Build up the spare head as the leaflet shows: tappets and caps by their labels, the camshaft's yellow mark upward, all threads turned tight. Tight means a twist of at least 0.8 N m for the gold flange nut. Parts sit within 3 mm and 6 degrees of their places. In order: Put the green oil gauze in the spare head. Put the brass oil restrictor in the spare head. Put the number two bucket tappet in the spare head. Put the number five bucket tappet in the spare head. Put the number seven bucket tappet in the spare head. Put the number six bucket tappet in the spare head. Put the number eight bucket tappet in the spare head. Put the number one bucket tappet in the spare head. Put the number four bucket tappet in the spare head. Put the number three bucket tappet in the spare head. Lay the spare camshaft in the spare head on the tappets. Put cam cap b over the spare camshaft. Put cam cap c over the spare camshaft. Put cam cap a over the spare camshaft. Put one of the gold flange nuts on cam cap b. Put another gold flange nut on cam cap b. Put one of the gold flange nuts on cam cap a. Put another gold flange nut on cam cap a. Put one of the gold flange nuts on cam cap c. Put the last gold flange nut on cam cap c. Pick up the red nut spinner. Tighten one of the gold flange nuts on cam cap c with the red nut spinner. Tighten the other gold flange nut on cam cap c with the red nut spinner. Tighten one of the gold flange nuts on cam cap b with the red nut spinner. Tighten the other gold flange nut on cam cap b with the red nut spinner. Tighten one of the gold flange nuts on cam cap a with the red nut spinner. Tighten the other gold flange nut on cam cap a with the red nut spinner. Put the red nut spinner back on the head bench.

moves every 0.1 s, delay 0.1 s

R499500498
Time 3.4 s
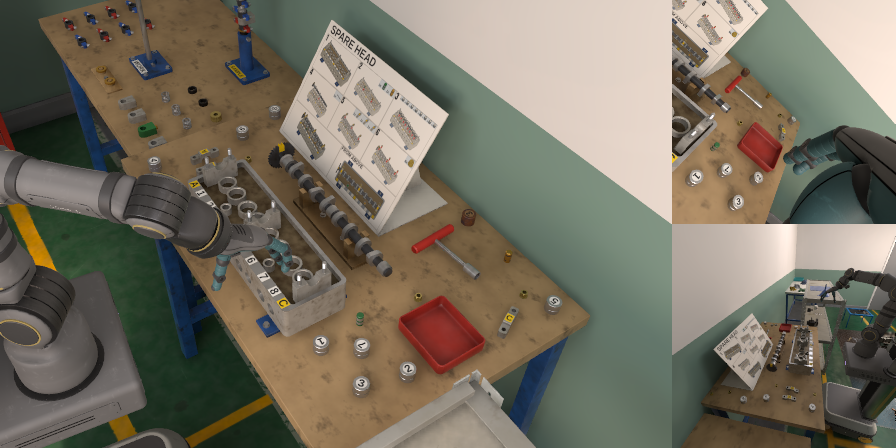C545 R470688420500600500590500543081t513490603i518589604m503590605e373653426

R497499505500499500500
R493498515500497501500
R487495532499495502500
R480493547498492504500
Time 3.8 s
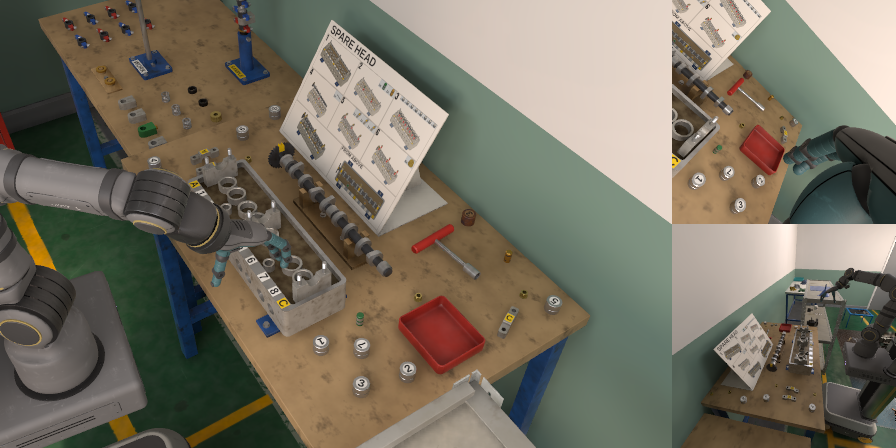C545 R468688424499600500589501545081t513490603i518589604m503590605e372654427

R475492559497490504500
R472491565497489505500
R472491567497489505500
R471490568498489505500
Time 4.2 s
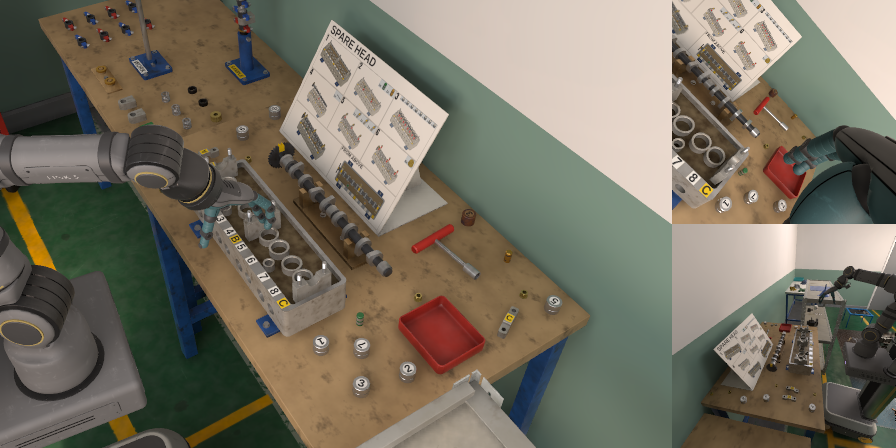C545 R461685443495600496583507555081t513490603i518589604m503590605e367655427

R471490569497489505500
R470490569497488504500
R471491569497488504500
R471491569497488504500
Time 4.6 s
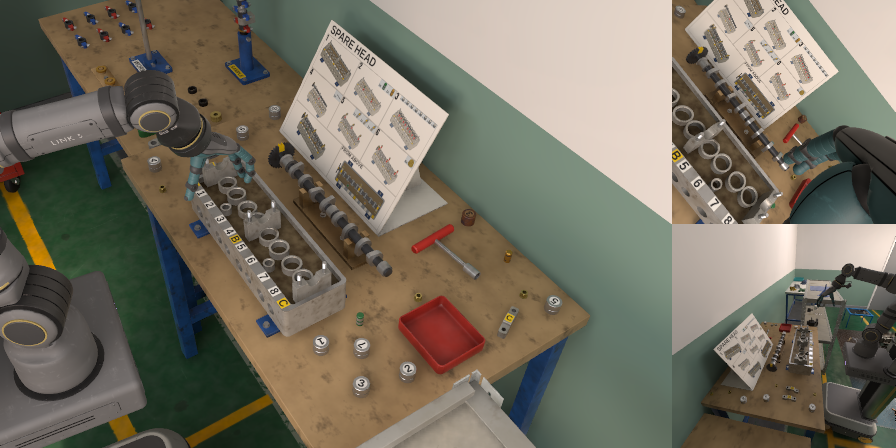C545 R453683463491599491577513563081t513490603i518589604m503590605e366655428

R471491569497488505500
R470490569497489504500
R470490569497489504500
R470490569497489504500
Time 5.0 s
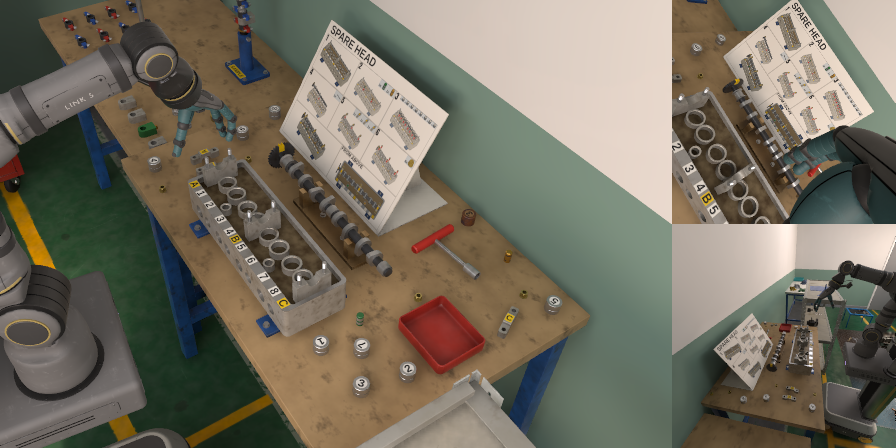C545 R444679488487598485566520572081t513490603i518589604m503590605e374653429

R471491569497489504500
R471491568497489504500
R474492560497490503500
R479493549498492502500
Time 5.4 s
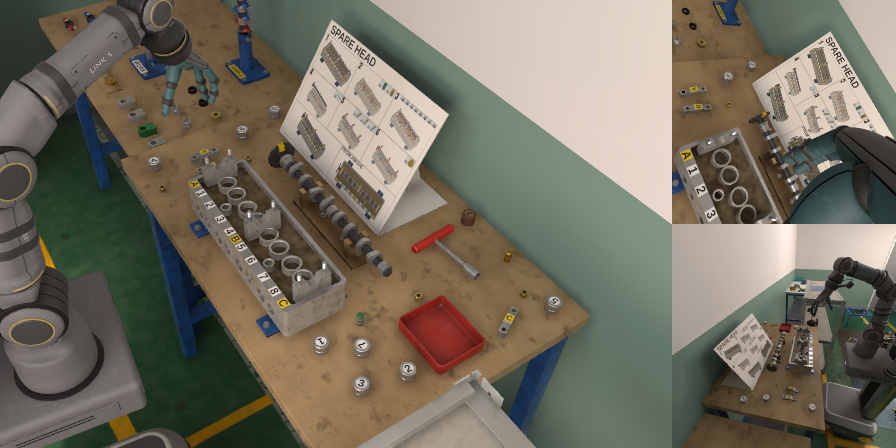C545 R435676510485597479556526579081t513490603i518589604m503590605e390654435

R485495533499494501500
hold
R496499506
hold
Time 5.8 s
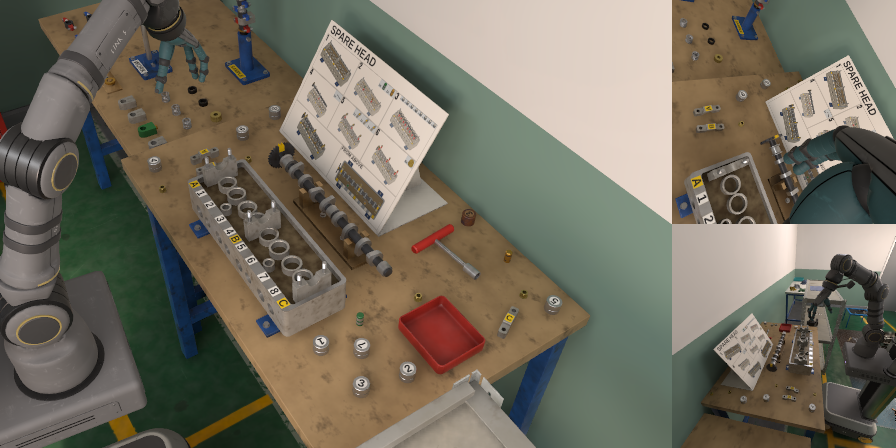C545 R432675519485596477552527581081t513490603i518589604m503590605e398656441

hold
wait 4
R499500496
hold
hold
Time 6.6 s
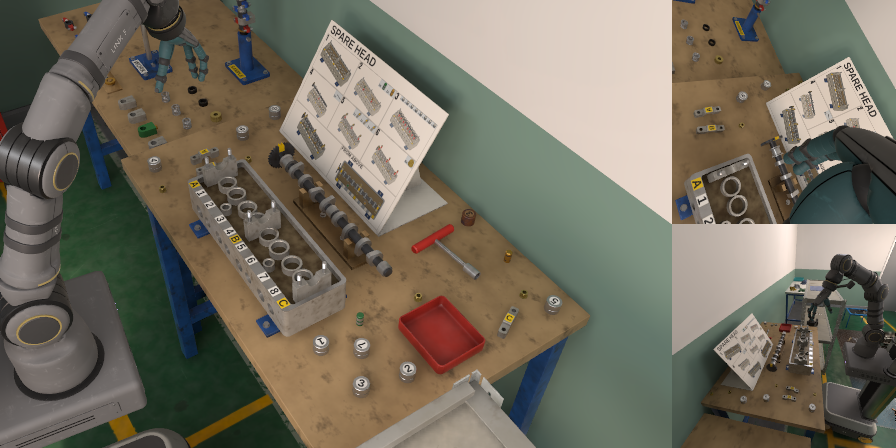C545 R432675519485596477552527581081t513490603i518589604m503590605e398656441

hold
hold
R508499491500502500500
R517499483500505500500
R532499472500509500500
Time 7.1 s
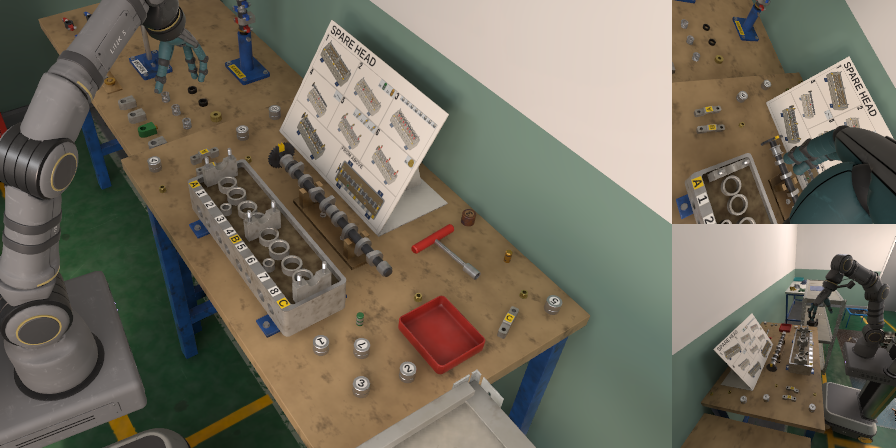C545 R433675518485596477553527581081t513490603i518589604m503590605e397656440

R543500464500513500500
R552500457500515500500
R555500454500516500500
R557500453500516500500
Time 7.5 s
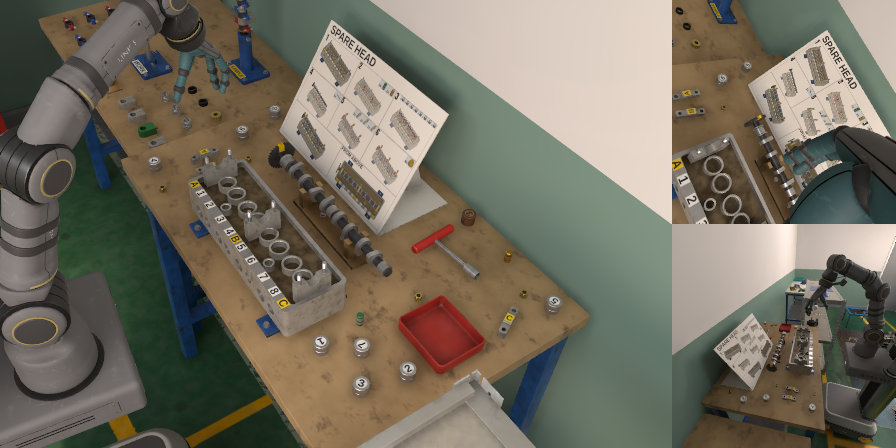C545 R444675509483596479561527574081t513490603i518589604m503590605e397655437

R557500453500516500500
R556500454500516500500
R554500455500516500500
R545500461499514500500e525508497
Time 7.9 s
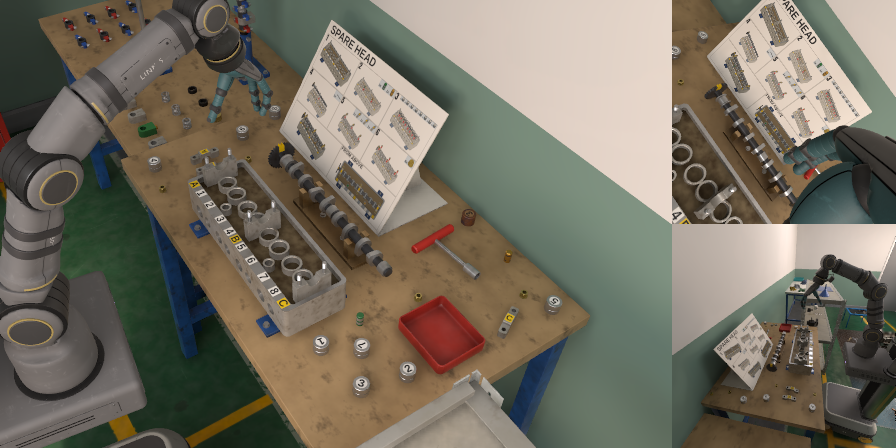C545 R461675494479596483573527563081t513490603i518589604m503590605e401656435

R535500469499511500500
R522500480
hold
hold
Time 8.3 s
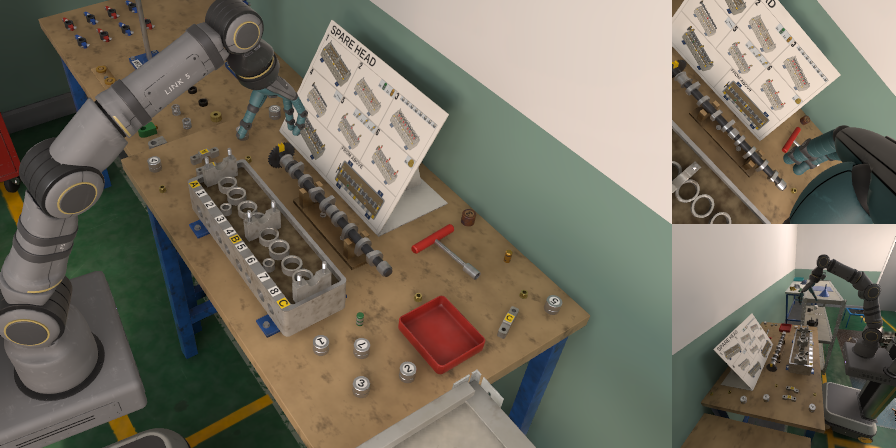C545 R474675484476596485581528552081t513490603i518589604m503590605e408658434

hold
hold
R504503499501503499500
R510508499502507498500
R519515500502513496500
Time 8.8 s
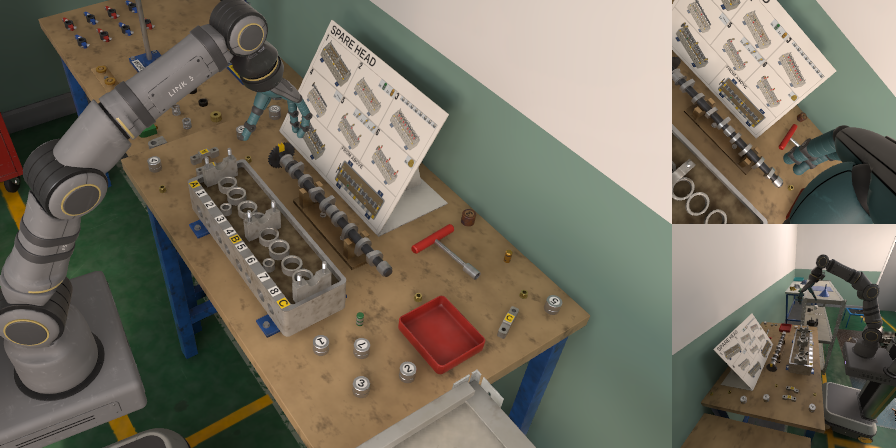C545 R475675483476596485581528551081t513490603i518589604m503590605e408658434

R526521501503518494500
R531524502503521493500
R533526502503522493500
R534527502503523493500
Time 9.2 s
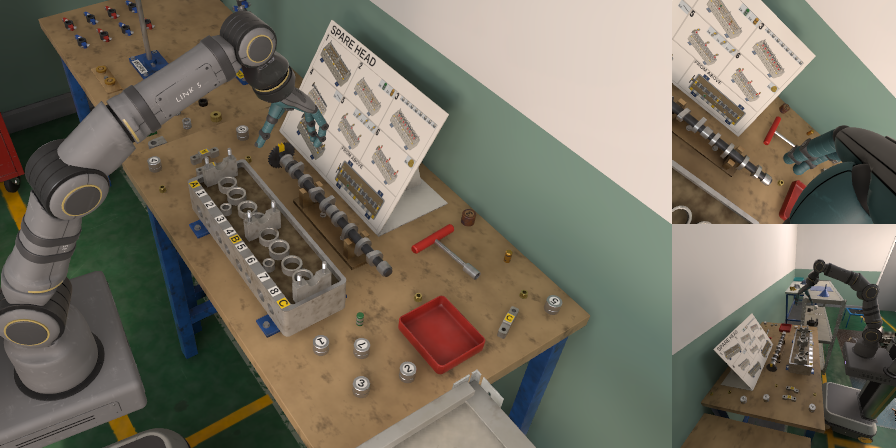C545 R484682484480598492591522535081t513490603i518589604m503590605e409659435

R535528502502523492500
R535528503502523492500
R535528503501523492500
R535527503501524492500
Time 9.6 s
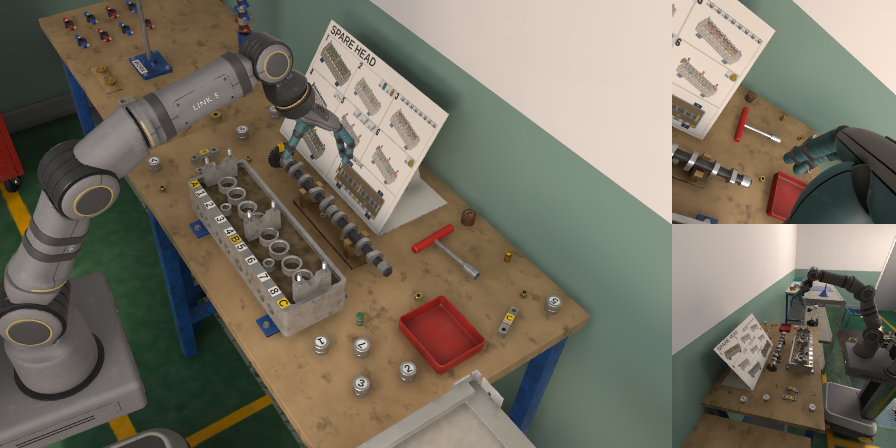C545 R495691485486599498598514511081t513490603i518589604m503590605e414662437

R534527503500524492500
R534527504500523491500
R532526503499522492500
R527522503499518493500
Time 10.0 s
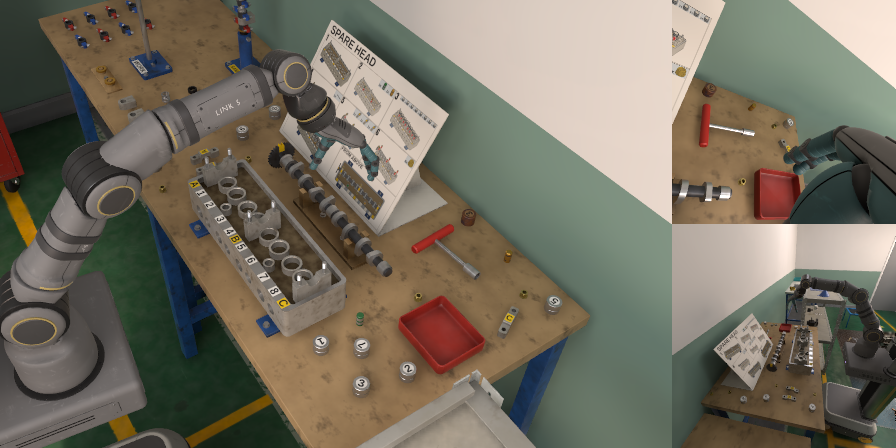C545 R505698486493600501599507489081t513490603i518589604m503590605e418665442

R521517502499514495500
R513511500499509496500
hold
hold
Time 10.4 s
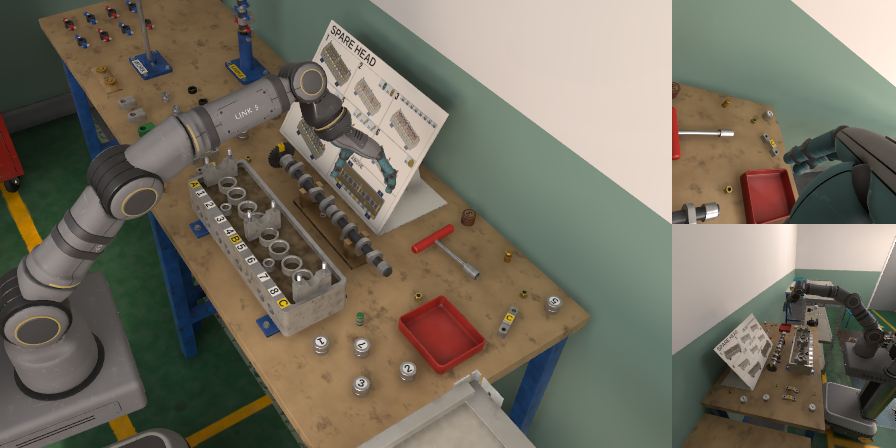C545 R513705487499600500596501472081t513490603i518589604m503590605e424671447

hold
hold
R491499506501497500500
R483499514501494500500
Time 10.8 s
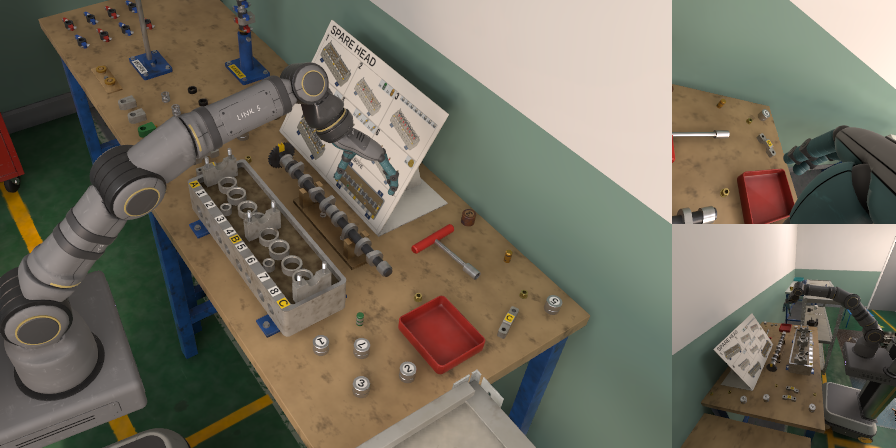C545 R514705488500600500596500470081t513490603i518589604m503590605e424672448

R470499527500489500500
R460500537500485500500
R453500544500482500500
R449500548500480500500
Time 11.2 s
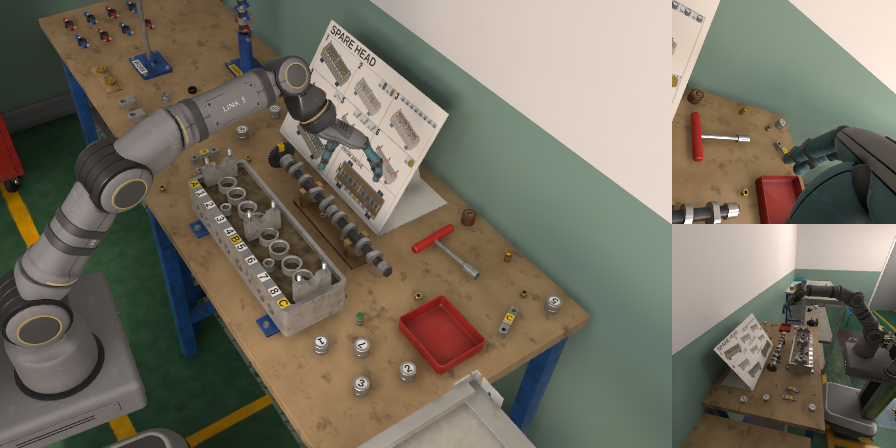C545 R503705498500600500599499484081t513490603i518589604m503590605e417667447

R448499548500479500500
R447499549500479501500
R447499549501479501500
R447500549501480501500e492499508
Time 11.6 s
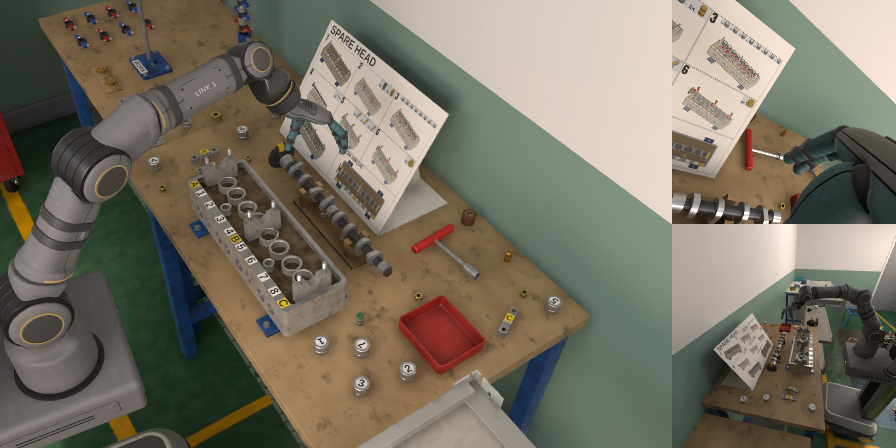C545 R490705512500600500600500504081t513490603i518589604m503590605e412664448

R448500549501480500500
R448499549500480500500
R448499549500479500500
R447499549500479500500
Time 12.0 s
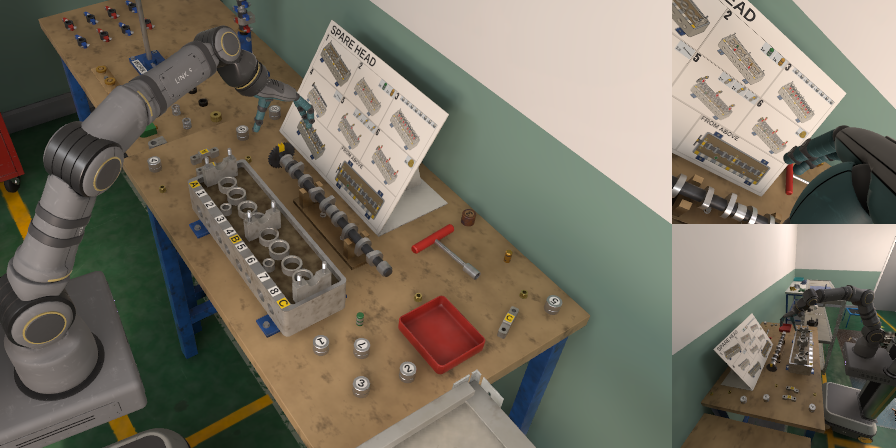C545 R472705531500600500596500528081t513490603i518589604m503590605e409664451

R448499549501480500500
R450499546501481500500
R458500539500484500500
R467500530500487500500
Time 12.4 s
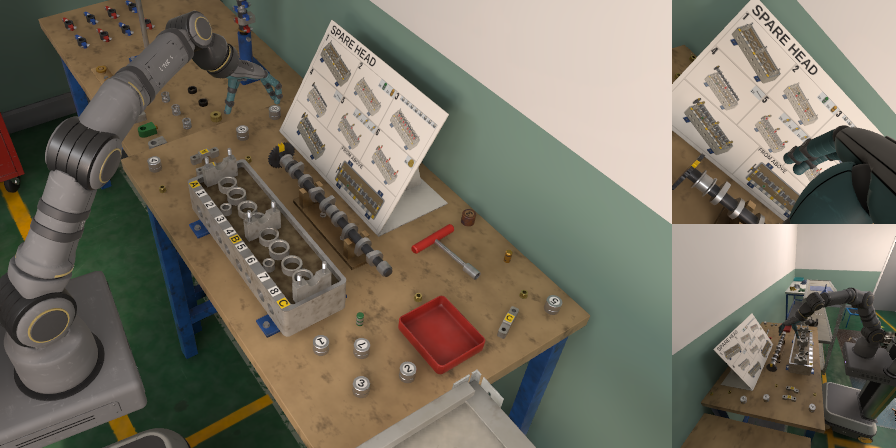C545 R458705545500600500589500546081t513490603i518589604m503590605e408665456

R480500518
hold
R496499501501498500500
R498499499
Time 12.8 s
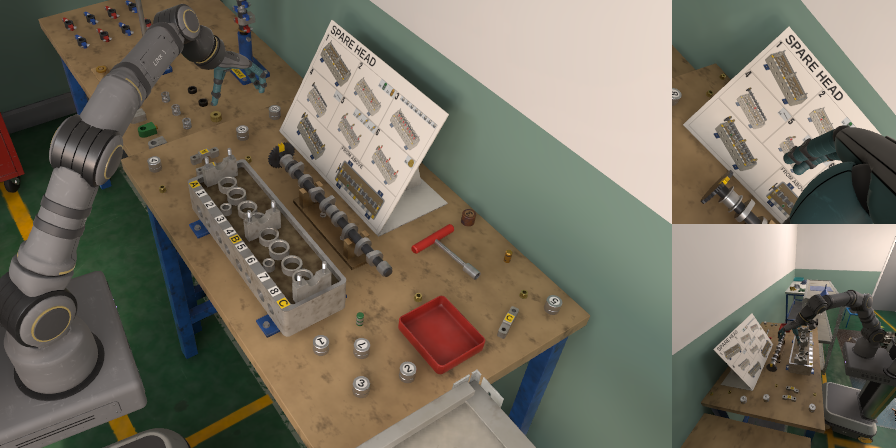C545 R452705552500600500585500553081t513490603i518589604m503590605e407667460

hold
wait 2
Ri499500500m500494500
Ri497500500m500472495
Ri496500500m501453477
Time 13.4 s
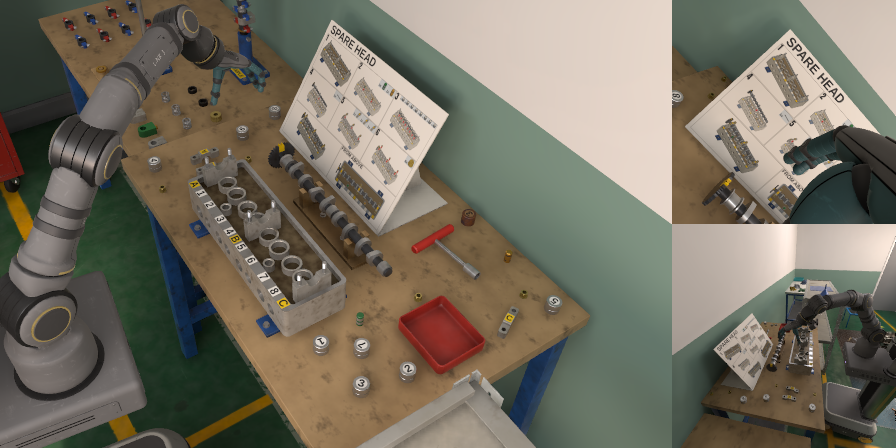C545 R452705552500600500584500554081t513490603i517589604m503586605e407667459

Ri496500500m502455463
Rm502474466
Rm501491479
Rm500498492
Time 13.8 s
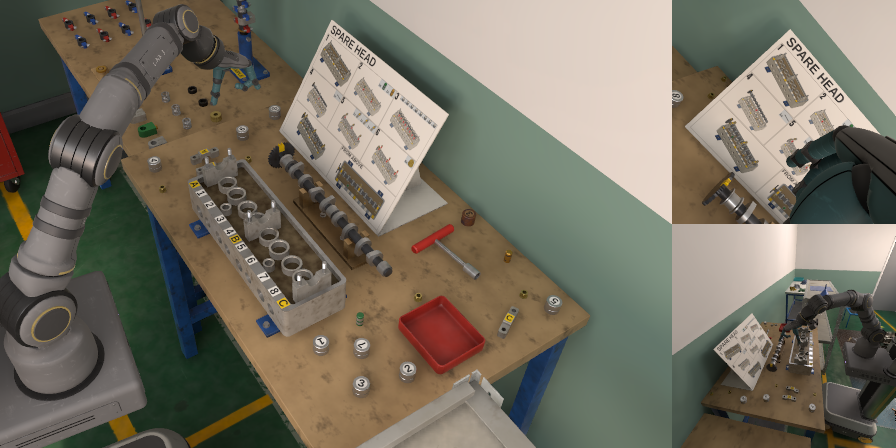C545 R452705552500600500584500554061t513490603i513588604m505538570e407667459

Rm500499495
B500500501
B501501511
B504504527
